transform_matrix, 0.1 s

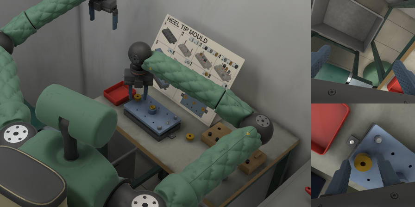R 590 127 74, 0 1 -100, 56 -83 -1, 45. L 797 453 190, 0 0 -100, 0 -100 0, 110. Camera -594 -631 1283, 65 37 -66, 54 -84 6
right matrix: 0.826 0.564 0.001 0.590 0.564 -0.826 0.008 0.127 0.005 -0.007 -1.000 0.074; gripper: 0.045
left matrix: 1.000 0.000 -0.002 0.797 0.000 -1.000 -0.001 0.453 -0.002 0.001 -1.000 0.190; gripper: 0.110

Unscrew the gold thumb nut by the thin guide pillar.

right matrix: 0.947 0.323 -0.005 0.590 0.323 -0.946 0.012 0.128 -0.001 -0.013 -1.000 0.073
left matrix: 1.000 0.000 -0.001 0.797 0.000 -1.000 -0.001 0.453 -0.001 0.001 -1.000 0.189
